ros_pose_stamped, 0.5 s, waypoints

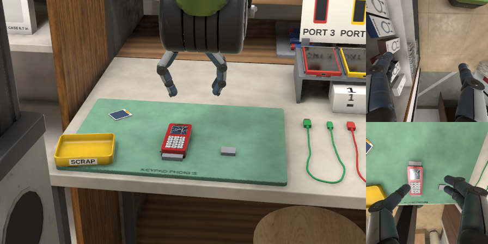R 537 -131 120, 6 -8 -100, 22 -97 9, 68, tips 0 -43 145, 12 42 147, -12 42 147. L 442 594 144, 0 0 -100, -100 0 0, 126, tips 0 75 145, 12 -74 147, -12 -74 147. Camera -428 -323 570, 86 19 -47, 21 -98 -1
right_pose: {position: {x: 0.5366, y: -0.1310, z: 0.1199}, orientation: {x: 0.992, y: 0.114, z: 0.025, w: 0.041}}
right_gripper: {position: 0.0681}
right_thumb: {thumb_x: 0.0000, thumb_y: -0.0430, thumb_z: 0.1452}
right_index: {index_x: 0.0115, index_y: 0.0421, index_z: 0.1466}
right_middle: {middle_x: -0.0115, middle_y: 0.0421, middle_z: 0.1466}
left_pose: {position: {x: 0.4422, y: 0.5940, z: 0.1443}, orientation: {x: 0.707, y: -0.707, z: 0.000, w: 0.001}}
left_gripper: {position: 0.1261}
left_thumb: {thumb_x: 0.0000, thumb_y: 0.0752, thumb_z: 0.1454}
left_index: {index_x: 0.0115, index_y: -0.0741, index_z: 0.1465}
left_middle: {middle_x: -0.0115, middle_y: -0.0741, middle_z: 0.1465}

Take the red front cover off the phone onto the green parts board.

right_pose: {position: {x: 0.5112, y: -0.1050, z: 0.1275}, orientation: {x: 0.999, y: 0.037, z: 0.000, w: 0.000}}
right_gripper: {position: 0.0683}
right_thumb: {thumb_x: 0.0000, thumb_y: -0.0433, thumb_z: 0.1452}
right_index: {index_x: 0.0115, index_y: 0.0425, index_z: 0.1467}
right_middle: {middle_x: -0.0115, middle_y: 0.0425, middle_z: 0.1467}
left_pose: {position: {x: 0.4422, y: 0.5938, z: 0.1444}, orientation: {x: 0.707, y: -0.707, z: 0.000, w: 0.001}}
